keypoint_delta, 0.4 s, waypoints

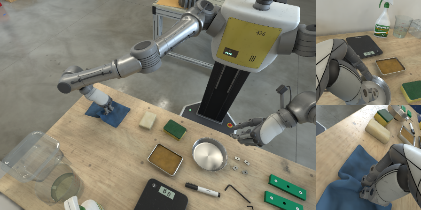R -253 740 521, 0 100 0, 91 1 -41, 0, tips 17 41 135, 26 53 135, 9 55 136, -11 51 132. L 286 569 305, -53 76 36, 56 0 83, 8, tips 16 -33 134, 17 -68 136, 7 -47 80, -11 -43 71. Camera 759, 1 80 60, 100 -1 0

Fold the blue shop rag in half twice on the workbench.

R483450517504500501502499497t505538482i494480490m497488494r500500500 L500500500503499504498500497t500500500i500500500m500500500r500500500
